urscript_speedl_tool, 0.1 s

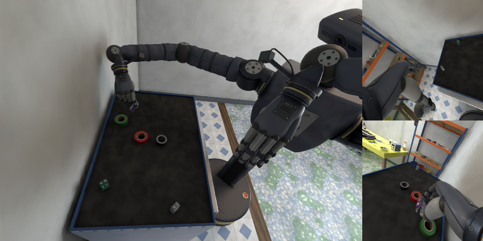R -119 516 540, 33 93 -16, 21 -24 -95, 12, tips 15 27 124, 15 64 126, 7 45 62, -10 42 56, -22 42 51. L 230 313 238, 0 100 0, 66 0 75, 96, tips 15 12 123, 21 -106 124, 4 -106 125, -13 -107 122, -28 -104 102. Camera 632, 12 73 67, 99 -17 0

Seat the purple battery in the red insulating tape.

speedl(in_tool([0.011, 0.107, 0.032, -0.10, 0.66, 0.89]), a=5) # right
rq_move(255) # right
set_thumb([0.000, 0.000, 0.000]) # right
set_index([0.000, 0.000, 0.000]) # right
set_middle([0.000, 0.000, 0.000]) # right
set_ring([0.000, 0.000, 0.000]) # right
set_little([0.000, 0.000, 0.000]) # right
speedl(in_tool([0.000, 0.000, 0.000, 0.00, 0.00, 0.00]), a=5) # left
rq_move(0) # left
set_thumb([0.000, 0.000, 0.000]) # left
set_index([0.000, 0.000, 0.000]) # left
set_middle([0.000, 0.000, 0.000]) # left
set_ring([0.000, 0.000, 0.000]) # left
set_little([0.000, 0.000, 0.000]) # left
